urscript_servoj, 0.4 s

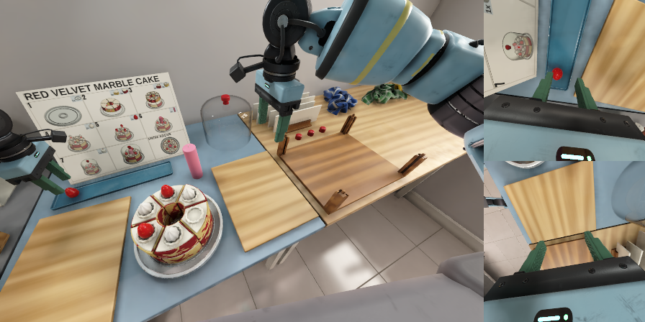R joints 134 28 -85 88 -78 101 136, 540 -134 226, 0 1 -100, 97 25 0, 75. L joints 113 61 -79 78 86 -93 -61, 561 468 80, 0 -1 -100, -97 -22 1, 44. Torso joints 361. Base. Camera 209 -12 463, 68 -10 -72, -15 -99 0
servoj([2.3366, 0.4973, -1.4874, 1.5326, -1.3584, 1.7662, 2.3796]) # right
rq_move(82) # right
servoj([1.9665, 1.0615, -1.3815, 1.3535, 1.5064, -1.6268, -1.0597]) # left
rq_move(154) # left
set_torso([0.361])
set_base([0.000, 0.000, 0.0000])

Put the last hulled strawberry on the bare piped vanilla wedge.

servoj([2.3363, 0.4970, -1.4874, 1.5316, -1.3581, 1.7666, 2.3790]) # right
servoj([1.9557, 1.0321, -1.3810, 1.2595, 1.4880, -1.6047, -1.1264]) # left
set_base([0.000, 0.000, 0.0002])
